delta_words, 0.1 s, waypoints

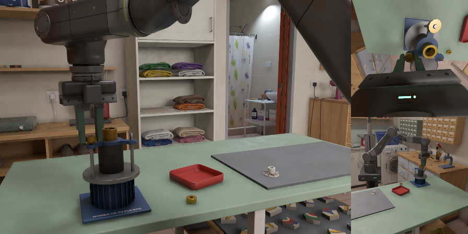R -187 140 630, -1 100 1, 86 0 51, 25. Camera 318, 0 16 99, 100 1 0

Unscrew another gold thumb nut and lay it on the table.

R down 1 away 1 tipaway 0 open 15
